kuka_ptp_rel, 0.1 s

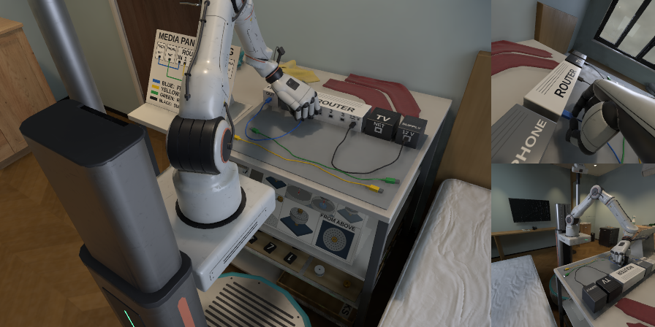R joints -22 44 96 -68 68 132, 658 67 26, 21 -4 -98, -1 -100 4, 0, tips 23 57 153, 26 78 156, 9 62 93, -14 58 83, -31 58 75. Torso joints 545. Base. Camera -373 -469 797, 59 48 -65, 58 -81 -8

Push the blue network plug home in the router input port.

PTP_REL {A1 0.06, A2 0.16, A3 -0.32, A4 0.02, A5 0.09, A6 -0.21}
SET_ring({ring_x -0.4, ring_y 1.0, ring_z -0.9})
